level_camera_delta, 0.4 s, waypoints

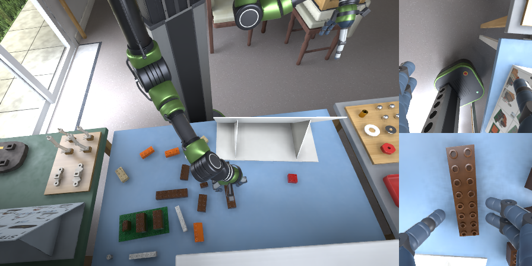R 31 829 246, 0 100 0, -99 0 -10, 54, tips 0 -36 145, 12 35 147, -12 35 146. L 463 602 738, 0 100 0, 4 0 -100, 126, tips 0 75 145, 12 -74 147, -12 -74 147. Base. Camera 863, -9 86 51, 99 10 0

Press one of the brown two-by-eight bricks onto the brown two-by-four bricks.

R499512500500500500501t500500500i500500500m500501500 L500500500
